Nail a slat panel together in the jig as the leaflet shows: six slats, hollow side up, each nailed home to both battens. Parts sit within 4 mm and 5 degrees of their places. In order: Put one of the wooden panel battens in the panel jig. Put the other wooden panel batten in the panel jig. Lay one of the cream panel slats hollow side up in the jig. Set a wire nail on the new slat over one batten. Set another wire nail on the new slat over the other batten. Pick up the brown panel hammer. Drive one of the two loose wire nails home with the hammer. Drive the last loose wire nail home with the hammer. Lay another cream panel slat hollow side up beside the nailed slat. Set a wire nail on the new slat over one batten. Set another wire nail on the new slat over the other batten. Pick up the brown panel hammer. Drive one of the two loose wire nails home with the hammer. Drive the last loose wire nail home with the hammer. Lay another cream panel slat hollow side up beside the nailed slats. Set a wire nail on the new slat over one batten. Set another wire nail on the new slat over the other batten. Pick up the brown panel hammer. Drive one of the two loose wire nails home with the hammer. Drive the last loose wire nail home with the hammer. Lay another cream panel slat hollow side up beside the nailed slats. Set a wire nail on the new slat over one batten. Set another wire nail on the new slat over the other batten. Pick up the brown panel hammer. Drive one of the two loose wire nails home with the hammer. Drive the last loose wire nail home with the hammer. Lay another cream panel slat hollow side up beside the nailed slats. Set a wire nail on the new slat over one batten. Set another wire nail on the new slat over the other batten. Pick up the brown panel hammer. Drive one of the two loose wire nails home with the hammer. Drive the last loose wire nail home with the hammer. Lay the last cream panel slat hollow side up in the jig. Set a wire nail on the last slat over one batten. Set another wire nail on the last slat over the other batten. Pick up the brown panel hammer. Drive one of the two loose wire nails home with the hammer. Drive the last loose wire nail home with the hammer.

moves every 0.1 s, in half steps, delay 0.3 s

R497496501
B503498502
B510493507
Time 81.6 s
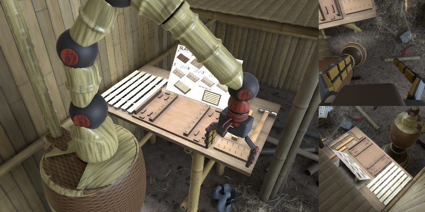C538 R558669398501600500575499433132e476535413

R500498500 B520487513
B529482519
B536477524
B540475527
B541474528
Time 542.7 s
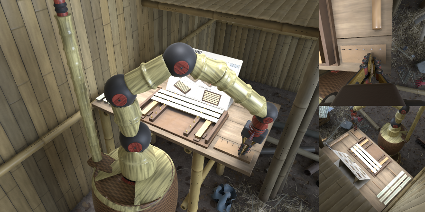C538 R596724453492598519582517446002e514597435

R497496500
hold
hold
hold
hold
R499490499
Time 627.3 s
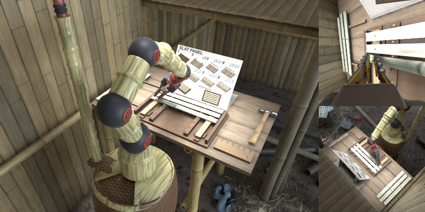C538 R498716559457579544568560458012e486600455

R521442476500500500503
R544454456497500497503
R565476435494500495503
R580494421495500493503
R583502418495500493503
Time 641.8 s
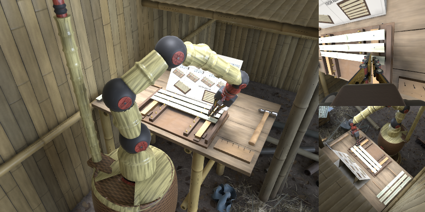C538 R569715512472591529577540450003e509598451

R490522499510500516500
R490524499509500514500
R489522501506500511500
R489522501503500508500
hold
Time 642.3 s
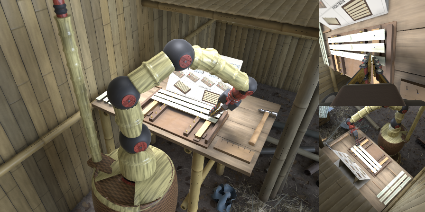C538 R569716512460584536571553454003e516601452

R486522501500500500500
hold
hold
hold
hold
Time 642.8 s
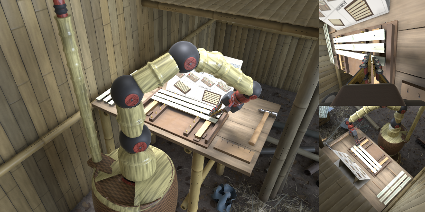C538 R570716512456581539568559456003e519603452

hold
hold
hold
hold
hold
R487522502
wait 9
R486526501
R485530502
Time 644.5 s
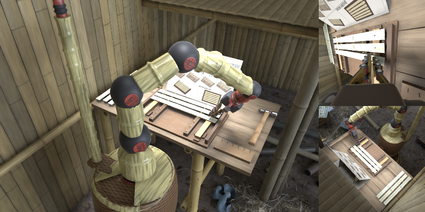C538 R570716512456581539568559456003e519603452

hold
hold
hold
R486528501
hold
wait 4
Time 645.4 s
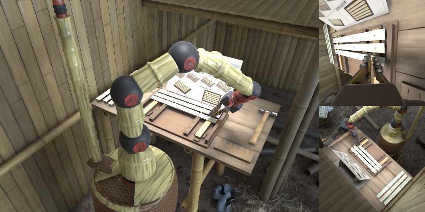C538 R570716512456580540568559456003e519603452

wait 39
R486522501
R489518501
R489514501
R492510501500500500500
R492506501
R493502499
hold
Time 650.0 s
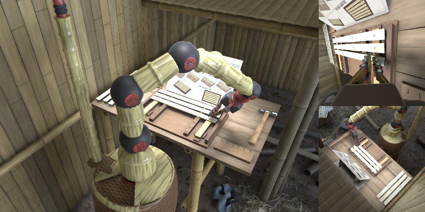C538 R570716512456581539568559456003e519603452

hold
hold
R494502500
R496500499501500501514
R496500499501500501506
hold
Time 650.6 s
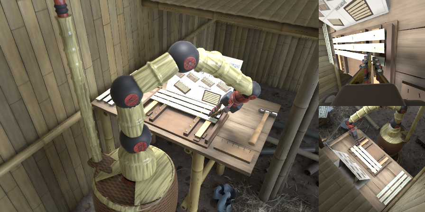C538 R570716512456581539568558456003e519603451

hold
hold
hold
hold
hold
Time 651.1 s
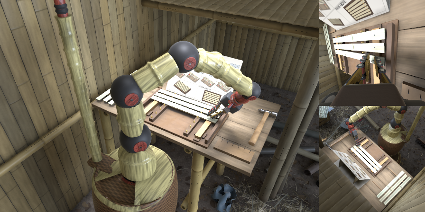C538 R569717512456580540567559456018e519603451

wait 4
R497498500
hold
hold
R497496500
hold
R499494499
R501486496
R507474493
R511456488e494494495
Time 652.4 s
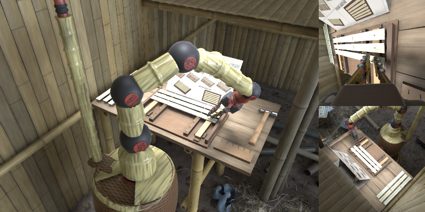C538 R569717512456580540567559456012e519603451

R512446487499500499530e490490494
R520452486492500491500e486484498
R528466487483498483500e486482504
R532482488477498477500e484486510
R533494489476498473500e482490511
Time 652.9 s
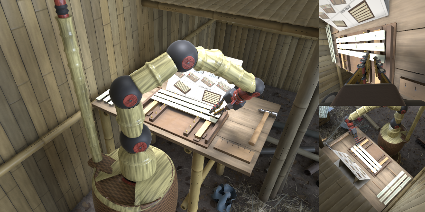C538 R571711510456580540567559456012e517601450

R536498489474500472500e484492512
R537498488474500472500e485494514
R539498489475498470500e490496515
R541500493475498470500e494500519
R547500499476500473500e503504524
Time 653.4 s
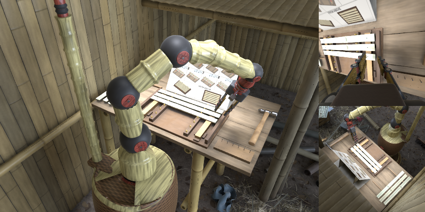C538 R581705507473594523577535447042e512597451

R555502504479500476500e516512527
R574504512486500482500e543522533
R592508523e572536539
R602512529e586546541
R603514532e589554541
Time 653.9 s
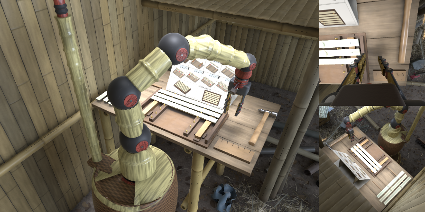C538 R593705506497600502583504444042e511597455

R600512535
R597510535
R597512535
R597514535
R591518535
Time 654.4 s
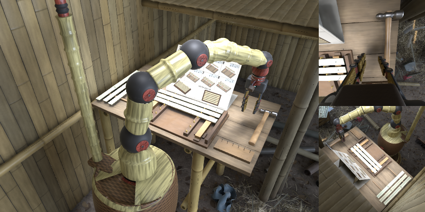C538 R619708514499600499583500444042e532608465

R577522533
R551526527
R527526521
R508514512
R499504504
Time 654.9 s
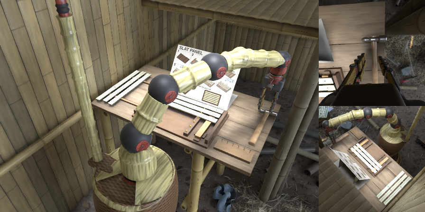C538 R642713522499600499582500443042e552627475

hold
hold
hold
hold
hold
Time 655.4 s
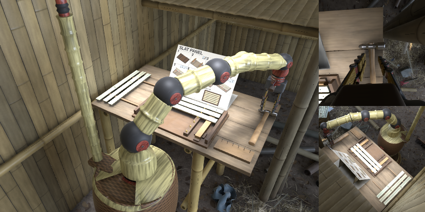C538 R648717526500600500583500444042e556632477

hold
hold
hold
R496494499
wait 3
R500514497500498500500
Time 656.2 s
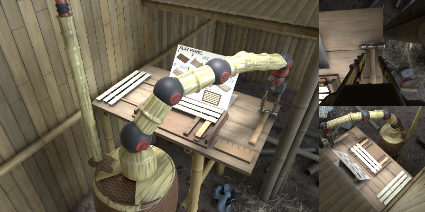C538 R648717526500600500583500444042e556632477

R501532496
R500544497
R499540499
R496536499
R496530499
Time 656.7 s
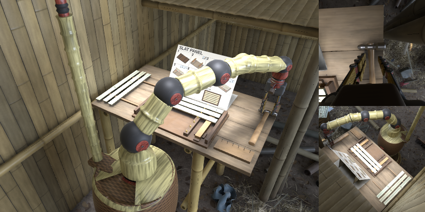C538 R649722525500600500583500444042e556634477

R496516499
hold
hold
R499496499500500500460
R499498499500500500460
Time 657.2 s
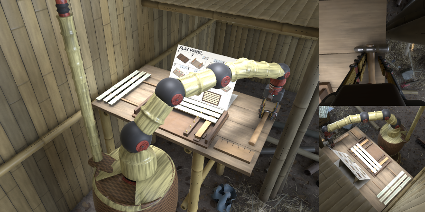C538 R648731525500600500583500444042e557637477

R497496500500500500460
R496494499
hold
R499496499500500500460
hold
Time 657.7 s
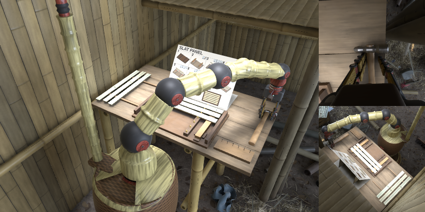C538 R649731526500600500583500444042e558638477

R499496499
hold
hold
hold
hold
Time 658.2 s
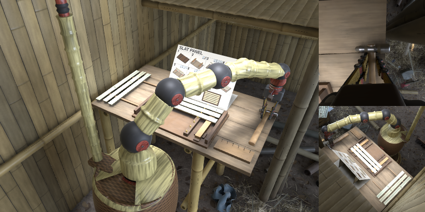C538 R648731525500600500583500444024e558638478

R497474500
R496450499
R487420494504502501500
R471406485509504508500
R455416476514506518500
R444436469520508526500
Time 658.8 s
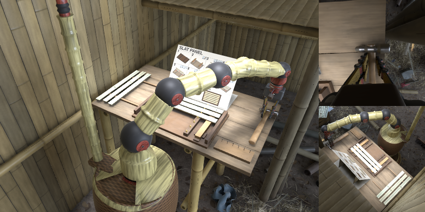C538 R649727526499600500583500444024e557636477

R437454466525510530500
R435454464525512530500
R430450465523510531500
R430450468523510531500
R430454468523510531500
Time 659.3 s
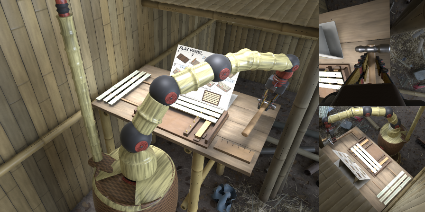C538 R639711520487598512579518441024e553622467

R430458470525510530500
R432460474524512527500
R431464479526512525500
R434468484530514521500
R438472488532516518500
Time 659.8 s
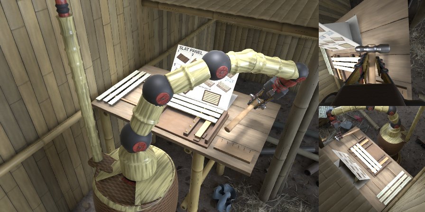C538 R621700512464587535564550441024e548613455

R440472490531516516500
R439474491531516516500
R437476493531516516500
R437478495532516518500
R437478495534516516500
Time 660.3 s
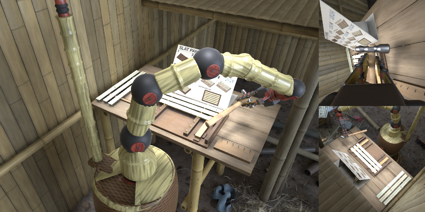C538 R603692507457564563544576452024e538606445

R437480495532516515500
R436478494532516515500
R436478494531514516500
R439478494531514516500
R439478494532516515500
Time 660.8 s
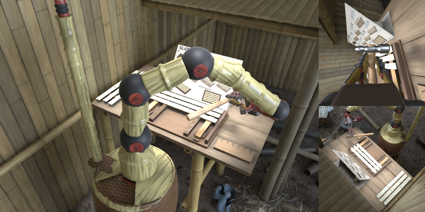C538 R587688506461537584526592471024e528602439

R439478494532516515500
R437478495532516515500
R437480495532514515500
R442482494531514514500
R454484494523510510500
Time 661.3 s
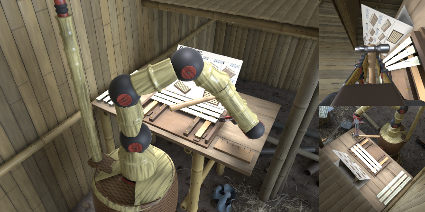C538 R571683505473506596510599496024e519601435

R469486496517506507500
R482492500
Re477514501
R496496499500500500500
hold
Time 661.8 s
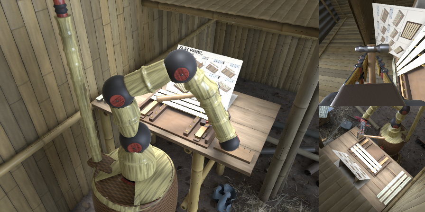C538 R559680504485482597500598519024e515603435

hold
hold
hold
hold
R496494496503500500500
R493516499499500499500
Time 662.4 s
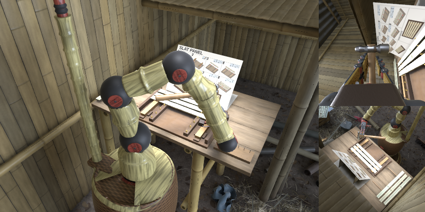C538 R558680504485480597500598520024e514604435

R494628519471500496500
R496708531450502493500
R499552507489502501500e502520504
R499358477530500505500e441464491
R491446489503500500500
R490628518468500493500
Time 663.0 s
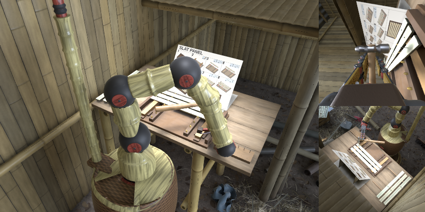C538 R557703507485497599503600503024e522611436

R501548508496500502500
R506366481533498505500
R496448489504500498500
R485628517468500493500
R498544509496500502500
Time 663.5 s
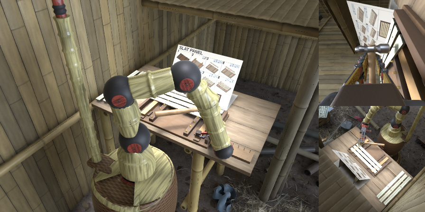C538 R556706507485500599503600501024e520613436

R504342477539498508500
R498314466537498503500
R489414482
hold
hold
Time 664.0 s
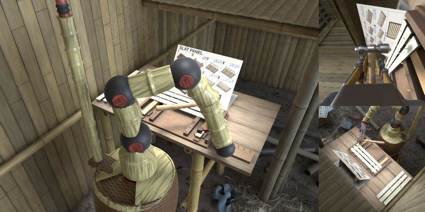C538 R558690505486487598500599513024e516607435

R499496499501500501500
hold
hold
hold
R499496501
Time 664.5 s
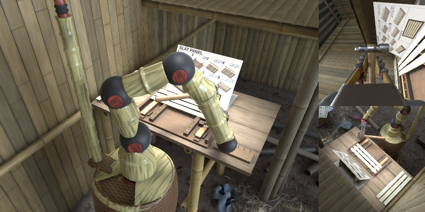C538 R557680503485480597499598521023e513605434

hold
hold
hold
R498630520468502493500
R499724534446502492500
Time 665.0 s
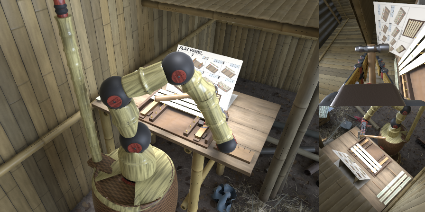C538 R557680503485479597499598521023e513604434

R496568510486500501500e516526506
R499362477529500504500e447464491
R492450488504500498500
R490630518468500493500
R499548510496500502500
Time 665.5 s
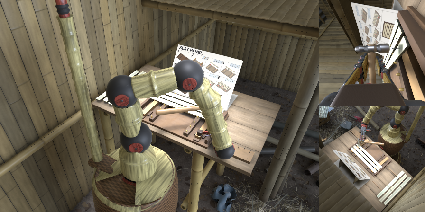C538 R558698506486492599501600508024e521613436

R505364483532500507500
R495450488503500500500
R487628515468498493500
R496544507496500502500
R505362483533500508500
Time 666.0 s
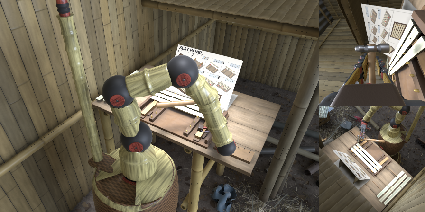C538 R558692505486489598501599511023e516608435

R496448489504500501500
R487628515468500493500
R498542506497500500500e516528503
R504360480533500505500
R496448489504500501500
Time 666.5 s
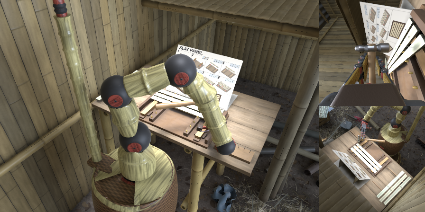C538 R556698506485496599503600504023e516607435

R487626515468500493500
R496542507497500500500
R504360480533500505500
R496446489504500501500
R487626515468498493500
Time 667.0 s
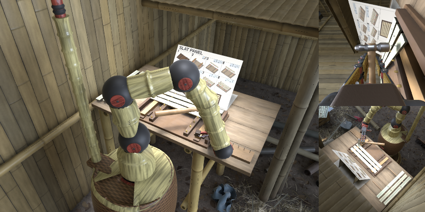C538 R556705506485499599504600501023e520612436

R496542507496500502500e514526505
R506338478537500506500
R497312468534500504500
R487412481518498500500
hold
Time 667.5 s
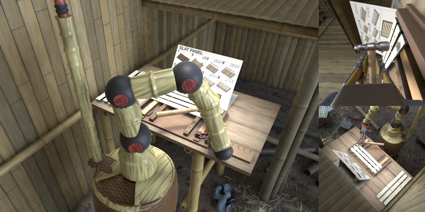C538 R556705507485495599502600505024e521614436

hold
R500494500
hold
hold
hold
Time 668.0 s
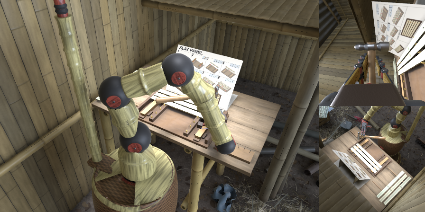C538 R556682503485480597500598520023e513606434

hold
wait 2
R496494502499500499500
R495516509491500498500
R496630523464500495500
R496710531450500493500
